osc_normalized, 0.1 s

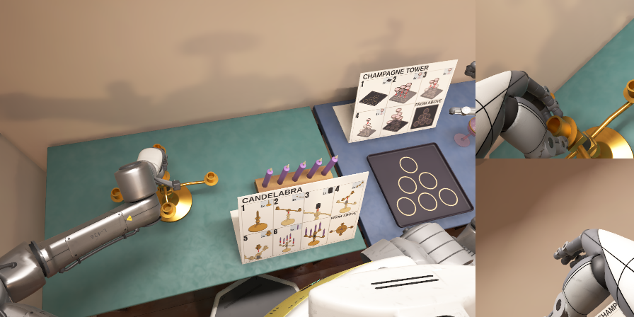R 316 -592 559, 86 51 -12, 51 -80 30, 104, tips 9 -10 133, 25 112 135, 7 113 135, -11 113 131. L 596 129 257, -1 0 -100, -88 47 1, 26, tips 15 -30 134, 25 -72 135, 6 -72 135, -11 -43 65. Base. Camera 185 171 1123, 36 -28 -89, -50 -86 7

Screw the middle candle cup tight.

[0.000, 0.000, 0.000, 0.000, 0.000, 0.000, -1.00, 0.000, 0.000, 0.000, 0.000, 0.000, 0.000, 0.000, 0.000, 0.000, 0.000, 0.000, 0.000, 0.001, -0.001, 0.002, 0.000, -0.005, 0.329, 0.40, 0.000, -0.008, 0.004, 0.000, 0.000, 0.000, 0.000, 0.009, 0.003, 0.000, 0.000, 0.023, 0.000, 0.000, 0.000]
